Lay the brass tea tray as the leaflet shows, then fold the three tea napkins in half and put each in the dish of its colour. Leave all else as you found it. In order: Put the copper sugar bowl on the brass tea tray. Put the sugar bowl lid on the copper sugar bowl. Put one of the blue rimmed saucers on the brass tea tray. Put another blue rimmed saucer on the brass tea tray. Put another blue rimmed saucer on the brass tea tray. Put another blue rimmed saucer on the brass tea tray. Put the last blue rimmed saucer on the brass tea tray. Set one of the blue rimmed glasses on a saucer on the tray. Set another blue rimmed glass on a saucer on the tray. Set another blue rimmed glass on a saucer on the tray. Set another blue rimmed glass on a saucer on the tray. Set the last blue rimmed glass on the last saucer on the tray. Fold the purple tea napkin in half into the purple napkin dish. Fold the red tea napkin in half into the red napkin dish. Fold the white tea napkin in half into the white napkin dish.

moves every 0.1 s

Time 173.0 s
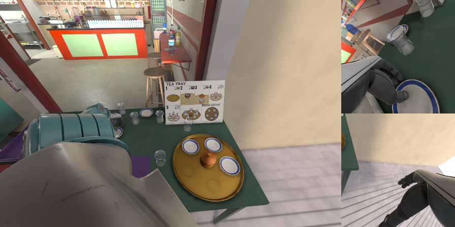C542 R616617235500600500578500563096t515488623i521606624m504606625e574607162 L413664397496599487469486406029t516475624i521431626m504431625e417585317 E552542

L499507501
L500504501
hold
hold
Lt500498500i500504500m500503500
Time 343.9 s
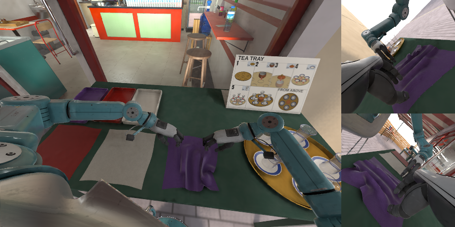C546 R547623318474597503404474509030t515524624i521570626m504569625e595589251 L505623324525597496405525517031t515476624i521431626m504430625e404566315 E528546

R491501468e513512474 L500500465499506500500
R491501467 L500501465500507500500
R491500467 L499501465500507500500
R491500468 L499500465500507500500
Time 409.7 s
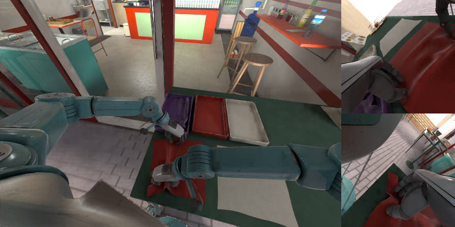C546 R499632289507600499402507520043t515519625i521579625m504575625e587559273 L508632333500600500402500519018t515469624i521436625m504436625e417569323 E528546

R499492500i500511499
R501487499500500501500i500501500e504490501
R504485499500500503500i500496500m500501500e509489499 Lt500505501
R507485498501500504500t500499500i500494501
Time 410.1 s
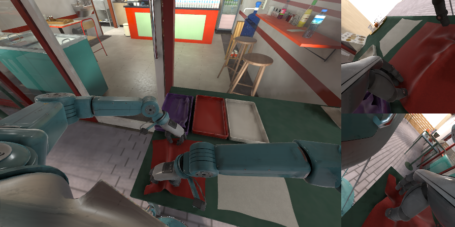C546 R500626288504600499402504520051t515515625i521583625m504579625e589556273 L508632333500600500402500519018t515469625i521436626m504436625e417569323 E528546

R510486497501500503500
R507491497500500502500 Lt499505500i501498501
Lm500499501
hold
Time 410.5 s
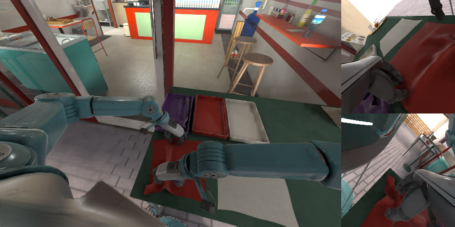C546 R502623287502600500402502520050t515515625i521580626m504579625e593554271 L508632333500600500402500519022t515473625i521436626m504436626e417569323 E528546

Lt500501500
Lt501497500
R496500501500498499500 Lt501496500i500498500
R486501501500492497500
R479501500500487495500 Lm499500500
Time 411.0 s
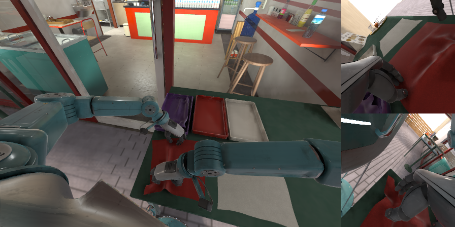C546 R500623287504600500401504515050t515515625i521580626m504579625e590553273 L508632333500600500402500519019t515470625i521436626m504436626e417569323 E528546

R478502497499485493500e469502513
R482504495499485492500e471510509 L500502500500500501500
R486507494500486492500e474515505 Li500499500
R489508496501488494500e479516503
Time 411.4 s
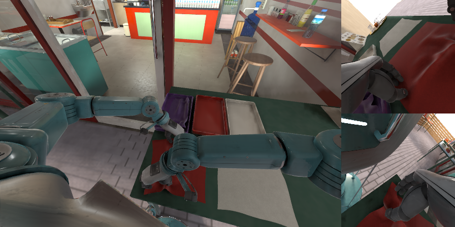C546 R493625286514599501401514494050t515514625i521580626m504579625e578556277 L508632333499600500402499519019t515470625i521436625m504436625e418569323 E528546

R492510497e487516500
R496511499500498499500e494516498
R499510500e498514496
R500508500e500513496 Lm501500500
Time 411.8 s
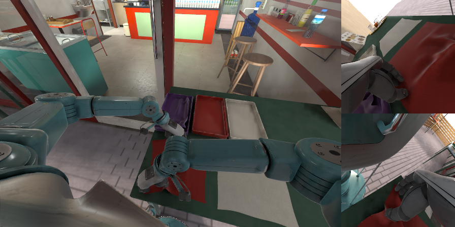C546 R491629285517599502402517488050t515514625i521580626m504579625e575563276 L508632333499600500402499519019t515470625i521436625m504436625e417569323 E528546

R500506501e501512496
R499505500e500511496 Li500500501
R497502500e498510497 L499502500
R495501500e496509497 Lt500499499
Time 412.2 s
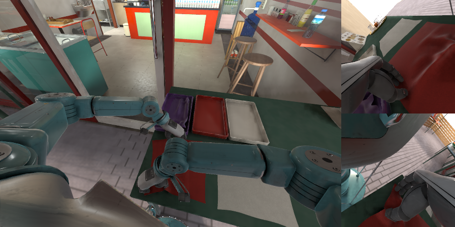C546 R490631285517599502402517488049t515514625i521579626m504579625e574567275 L508632333499600500402499519019t515470625i521437626m504436625e417569323 E528546

R494501500e495509498 Lt500499500
R494501500m500501500e494509498
R494501500e494509498 Li500500499
R494501500e494509497
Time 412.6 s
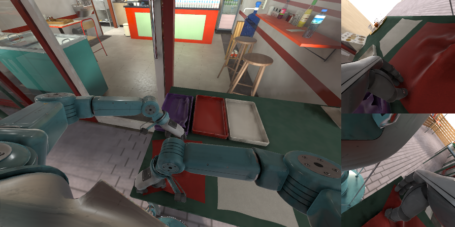C546 R488631285517599502402517488049t515514625i521577625m504579625e572571274 L508632333500600500402500519018t515469625i521437626m505436625e417569323 E528546

R494501500i500503500e494509497
R494500500e494509497 Lt500501500
R494500501i500504500e493508497
R493501501e493508497 Lm499501500
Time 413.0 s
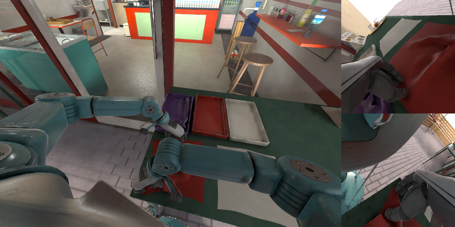C546 R485631285517599502402517488050t515514625i521579625m504580625e570575273 L508632333499600500402499519018t515469624i521437625m505436625e417569323 E528546

R493500500e493508497
R494500499e494508497 Lt499501500
R494500500i501502500e494508497
R495499500e494507497
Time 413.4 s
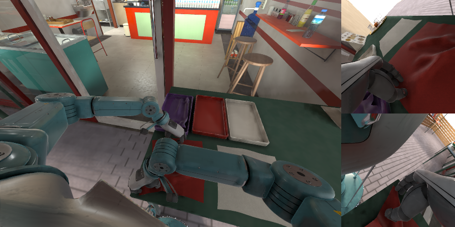C546 R483631284517599502402517488051t515514625i521580625m504580625e567578271 L508632333499600500402499519018t515469624i521437625m504437625e417569323 E528546

R497495500e496506498 Lt500501500
R501490501500501501500i499500500e502503498 Li500500501
R506486501500502504500i499499500e511502497 Lt500502500
R513485502500504506500i500498500 Lt500501500m501500500
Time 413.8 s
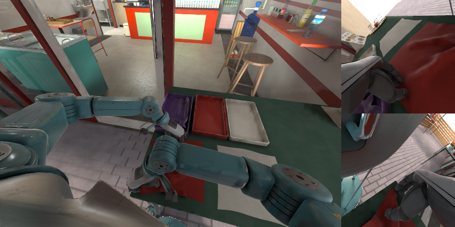C546 R483627285515599502402515489051t515514625i521581625m504580625e568579270 L508632333500600500402500519018t515470624i521437626m504437625e418569323 E528546

R521486502499507507500
R529489503499508507500i500499500 Lt500499500
R533495503500509506500
R532498502500508505500
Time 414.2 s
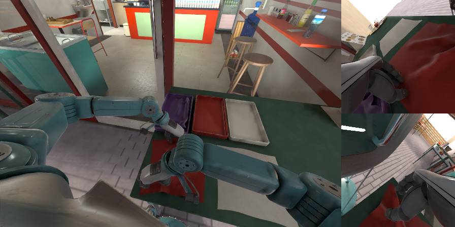C546 R493623286505600501400505500050t515514625i521579625m504580625e582581265 L508632333500600500402500519018t515470624i521437626m505437625e417569323 E528546

R526500500500507504500
R517501499500504503500
R508501499500502501500 Li500500499
hold
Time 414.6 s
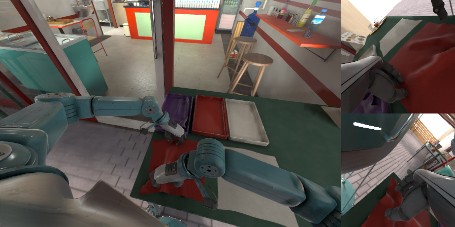C546 R501623286501600501400501507050t515514625i521579625m504580625e591582260 L508632333500600500402500519018t515470624i521437626m505437625e417569323 E528546

hold
hold
R504507501499502500500 Lm499500500
R507513502499504500500
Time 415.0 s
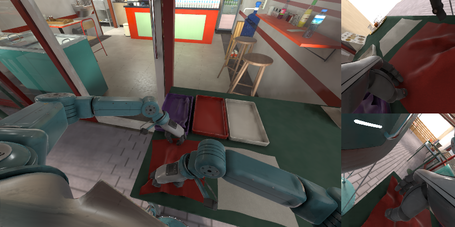C546 R502624286501600500400501509050t515514625i521579625m504580625e591583260 L508632333499600500402499519018t515469624i521437625m504437625e417569323 E528546

R508517502500503500500
R506516501
R503513500 Li500500501
R501510500 Lm500500501
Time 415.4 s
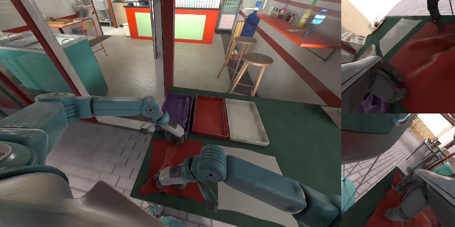C546 R504630286501600500401501511050t515514625i521579625m504580625e593585257 L508632333499600500402499519018t515469624i521437625m504437625e417569323 E528546

R500508500
R500507500t500502500i500498500m500498500
R501504500t500505500i500497500m500499500
R502502501t500502500i500498500m500498500
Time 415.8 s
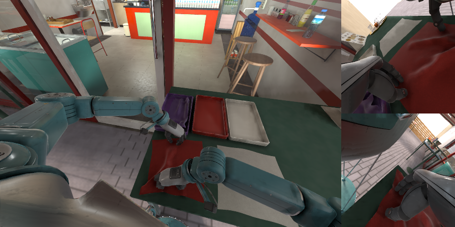C546 R504632286500600500401500511047t515517625i521579625m504578625e593586256 L508632333500600500402500519017t515469624i521437626m504437626e417569323 E528546

R503501501500500500500t500506499i500495500m500498500
R504501500t501518497i500487498m500494499 Li500499500m501499500
R504501500t502529492i499479496m500490498
R503501500t503530491i499478495m500488497
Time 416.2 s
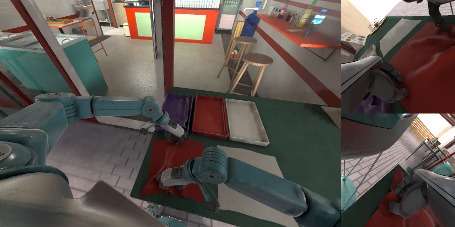C546 R505633286500600500401500511015t516537620i520564623m504571624e594586255 L508632333500600500402500519017t515469624i521437625m505437625e417569323 E528546

R502500500t502520493m500489498 Lm500499500
R502500500t498482506i501510503m500502502
R502500500t498478507i501512504m500504503
R502500500t498478506i501510503m500503502
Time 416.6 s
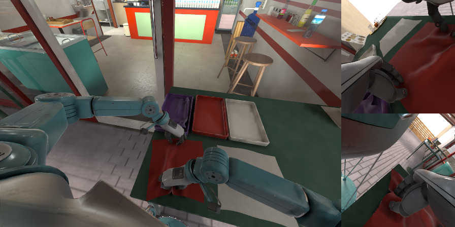C546 R506632286500600500401500511023t515529624i521566625m504569625e594586255 L508632333499600500402500519018t515469624i521437625m504436625e417569323 E528546

R503500500t499492502m500500501
R503501500t500497500
Rt500498500 Lm499500500
hold
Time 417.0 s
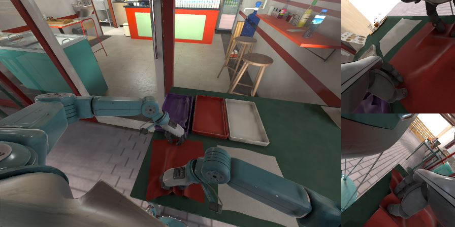C546 R507632286500600500401500511029t515525624i521569625m504568625e595586254 L508632333500600500402500519018t515469624i521437625m504436625e417569323 E528546

hold
Ri500499501
Lm501501500
R501502500t500501500i500499500
R502502500t501513498i500492498m500495499
R503502500t502524493i499484495m500491497
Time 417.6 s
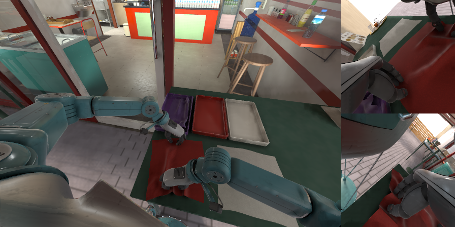C546 R507632286500600500401500511027t515526624i521569626m504567625e595586254 L508632333500600500402500519018t515469624i521437625m504437625e417569323 E528546

R503502500t503532488i499478492m500489496
R502501500t503525489i499483493m501490496
R502500500t502516493i500489496 Lm500499500
R502499500i500488496
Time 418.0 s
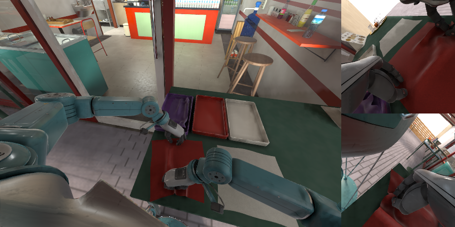C546 R508633286501600500401500511000t517543620i520557623m505558622e596586254 L508632333500600500402500519017t515470624i521437625m505437625e417569323 E528546

R502499500t502516492i500487495m500494498 Li499499500
R502500500t502517492i499485494m500493498
R503500500t502518492i499484494
R503500500m500493498 L500502501i500499500
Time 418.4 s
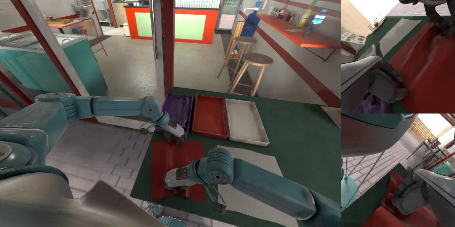C546 R509632286501600500401500511000t517544620i520558624m505557623e597586253 L508632333499600500402500519018t515470624i520437625m505437625e417569323 E528546

R502501500t502519491i500483493m500493498
R502501500t502520491i500482493m500492498 Lm499500500
Rm500492497
Rt502521490
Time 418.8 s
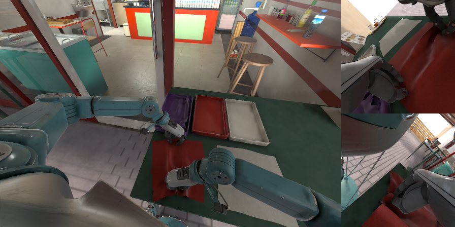C546 R510632286500600500401500511000t516543621i520558625m504555624e597585253 L508632333499600500402499519018t515470624i521437625m504437625e418569323 E528546

Rt502521490
Rt502522490i500481492m500492497 Li501499501m500500501
Rt502522489 Lt501500500
Ri500480491m501491496
Rt503523489
hold
R500501501
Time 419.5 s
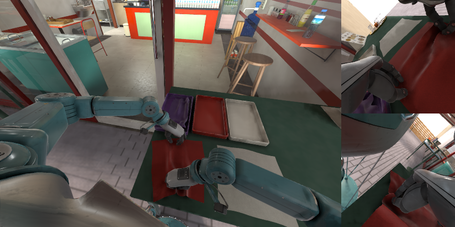C546 R510632286500600500401500511000t515544622i517558624m505555624e598585253 L508632333500600500402500519017t516470624i521437625m504437625e418569323 E528546

Lt499500500
Lm501499500
L499498500i500498500
L499494500t500503500i500495500m500496500
L501490500500498500500t500506500i499492500m500493500
L503489499500496500500t500503500i500498500m500498500
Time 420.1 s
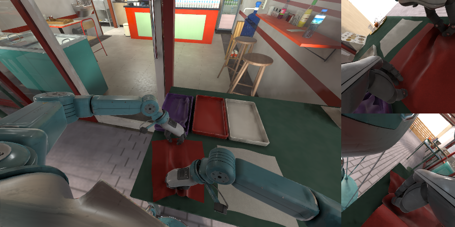C546 R510632286501600500401500511000t515544622i517558625m505555624e597585253 L508630333499600500402499518023t515472624i521433626m504434625e417568323 E528546

L504492499500494500500t500506500i500495500m500494500
L505495498500493500500t500502500i500499500m500498500
L505499498500493500500t500508500i500494500m500493500
L505502497500494500500t500511500i500491500m500490500
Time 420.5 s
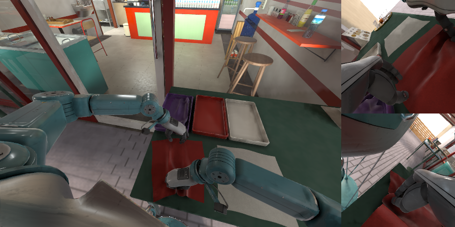C546 R510632286501600500401501511000t515544622i517558625m505555624e597585253 L509628332499600500400499509033t515476624i521429626m504429625e417568323 E528546

L503505498500496500500
L501507499
L500508501
L500508501
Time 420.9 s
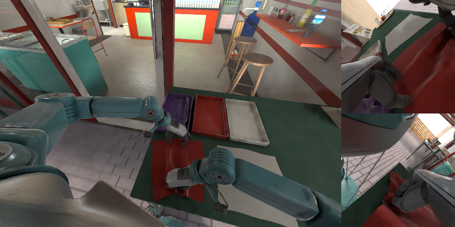C546 R510632286501600500401501511000t515544622i517558625m505555624e597585253 L510630332499600500400499506051t515486624i521421626m504420626e418569323 E528546

L500507500
L500506500t500498500i500501500
L499503500t501494500i500503500m500502500
L498502500t501487499i500508499m500504499
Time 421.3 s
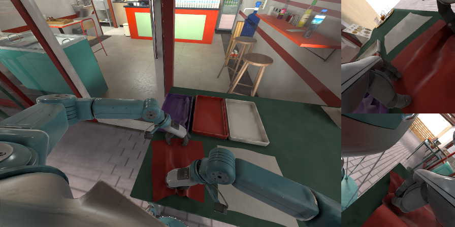C546 R510632286501600500401501511000t515544622i517558625m505555624e597585253 L510632332499600500400499506049t515485624i521421626m504420625e418570322 E528546

L497502500500500500500t502477495i499515497m500508498
L496502501t502469491i499521495m500513497
L496501501i499519496m500511498
L498500501t499514504i500494502m500499502
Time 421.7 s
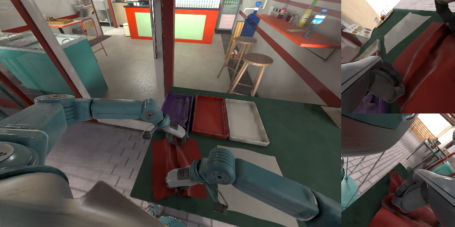C546 R510632286501600500401500511000t515544622i517558625m505555624e597585253 L509633332499600500400499506004t517456617i520441622m504432623e417570322 E528546

L498500500t498523507i501487504m500496503
L498500500i501489503m500498502
L498501500t499508501
L498501500t500499501i500500501m500502501
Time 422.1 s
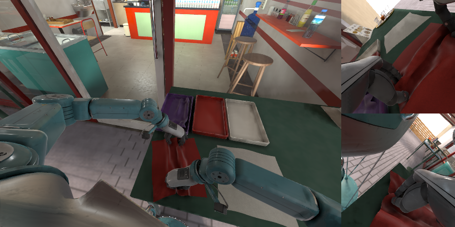C546 R510632286501600500401501511000t515544622i517558625m505555624e597585253 L508632332500600500400500506031t515477624i521431625m504430625e416570322 E528546

L497501500t500493499i500501500m500501500
Lt501487498i500505499m500503499
L498502500t501481495i500510497m500506498
Lt500503501i500499500m500503500
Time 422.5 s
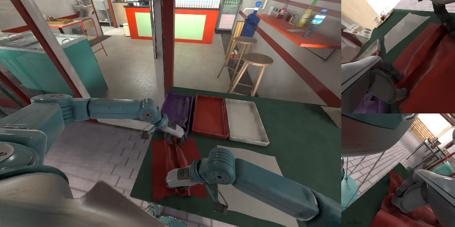C546 R510632286500600500401500511000t515544622i517558625m505555624e597585253 L507632332500600500400500506017t516465622i521436624m504431625e415569321 E528546

hold
Li500494502
hold
Lt500503500m499500501
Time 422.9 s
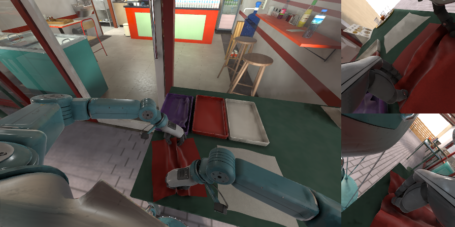C546 R510632286501600500401500511000t515544622i517558625m505555624e597585253 L507632332500600500400500506025t515473624i521433625m504433625e415569321 E528546

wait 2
Li500498500
L500501501m500499500
L501497501500500501500
L503491501500500502500
L508485501501501504500i500501500
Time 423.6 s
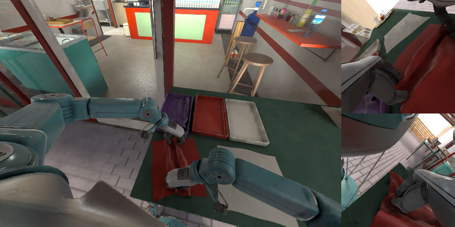C546 R510632286501600500401501511000t515544622i517558625m505555624e597585253 L508631332498600500400498506028t515474624i521431625m504432625e416569322 E528546

L512483501501502506500
L517486503501503508500
L520492505500503509500
L521500504501503509500
